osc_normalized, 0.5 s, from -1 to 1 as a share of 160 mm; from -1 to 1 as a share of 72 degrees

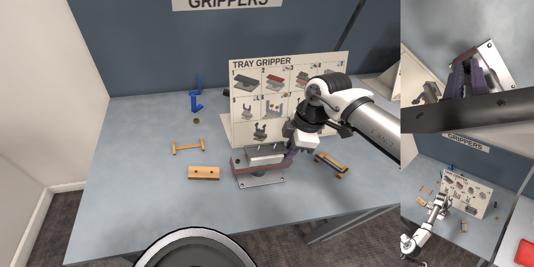R 558 -295 84, 0 0 -100, -96 27 0, 12. Base. Camera 249 -5 528, 67 -5 -74, -7 -100 0

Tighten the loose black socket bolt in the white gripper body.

[-0.007, -0.001, -0.001, 0.000, 0.000, -0.067, 0.51, 0.000, 0.000, 0.000]
